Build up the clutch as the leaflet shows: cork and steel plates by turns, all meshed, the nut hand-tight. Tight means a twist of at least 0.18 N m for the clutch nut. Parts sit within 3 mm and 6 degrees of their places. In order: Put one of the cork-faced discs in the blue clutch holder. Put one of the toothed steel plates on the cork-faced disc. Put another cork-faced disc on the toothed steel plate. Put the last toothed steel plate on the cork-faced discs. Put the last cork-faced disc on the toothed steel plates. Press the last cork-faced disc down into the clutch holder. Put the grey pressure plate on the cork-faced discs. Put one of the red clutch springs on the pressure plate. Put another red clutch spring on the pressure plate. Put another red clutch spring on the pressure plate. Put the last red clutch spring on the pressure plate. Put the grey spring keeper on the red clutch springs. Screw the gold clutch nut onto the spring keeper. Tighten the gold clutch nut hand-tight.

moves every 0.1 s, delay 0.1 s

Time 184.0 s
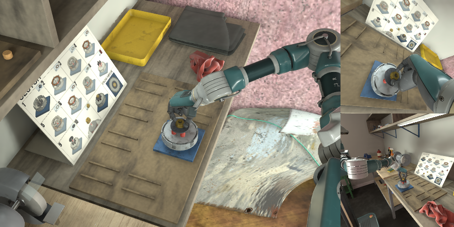C546 R510738471500600500416500554012t515528625i515567625m506543574r490540566l478539559e610674481

R501500498500507500500t500504500i500495500
R501500498500509500500t500502499i500497499
R501500498500517500500t501508498i501492498m500500498r500500498l501500499
R501500498500527500500t502513496i502487496m500500497r500500497l501500497
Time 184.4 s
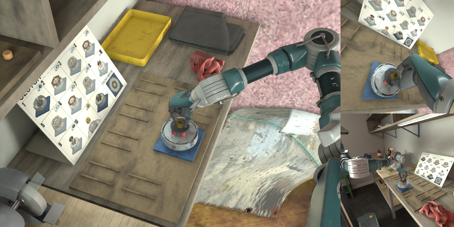C546 R510738471499600500423499563010t515530625i515566626m506543574r490540566l478539559e608674481

R500500498500540499500t502514496i502485496
R500500498501551499500m500500497r500500497e449488495
R500500498501557499500m500500497r500500497l501500498
R500500498501559500500m500500497l501501498
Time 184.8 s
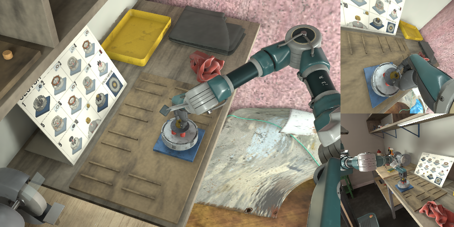C546 R510738471500600500480500598008t515531624i516565625m506543570r490540562l479540556e589669479

R500500498501559500500m500500497r500500497l500500498
R500500498500559499500m500500497l500500498e454501485
R500500498500559499500m500500497r500501497l500500498e458496483
R500500498500559499500e463491482
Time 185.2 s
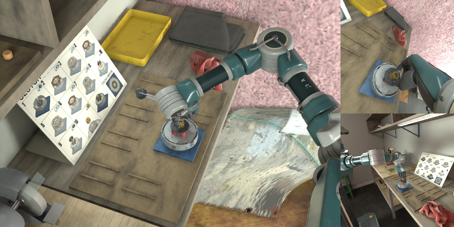C546 R509739471500600500558500582008t515532624i516565625m506543566r490540559l479540553e570669473

R500500498501559500500m500500497r500501498l500501498e471497485
R500500498501559500500
R500500498500559500500
R500500499500558500500m500501499r499501499l500501499e492513497
